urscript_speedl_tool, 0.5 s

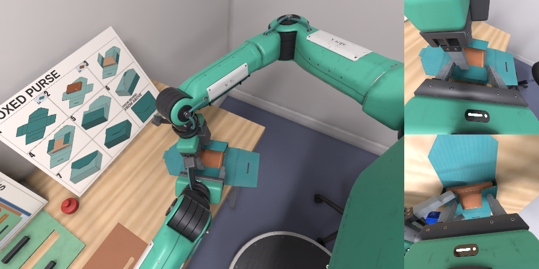R -32 600 344, 26 97 -5, 20 0 98, 74. L -23 603 296, 17 57 80, 98 0 -20, 80. Base. Camera 645, -5 82 57, 100 6 0

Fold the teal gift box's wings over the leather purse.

speedl(in_tool([0.000, 0.000, 0.000, 0.00, 0.00, 0.00]), a=5) # right
rq_move(84) # right
speedl(in_tool([0.000, 0.000, 0.000, 0.00, 0.00, 0.00]), a=5) # left
rq_move(23) # left
set_base([0.000, 0.000, 0.000])
